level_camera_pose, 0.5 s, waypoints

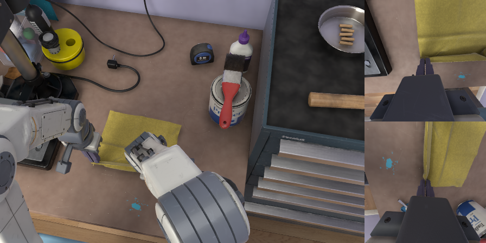R -77 881 300, 2 98 19, 18 -19 96, 2. L -245 880 334, 0 100 0, 98 0 -18, 2. Camera 924, -1 89 45, 100 1 0
R481720325502598519518481596002 L439720333500600500598500482002

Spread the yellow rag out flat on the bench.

R480725318503598522518478596003 L437725327500600500598500481004
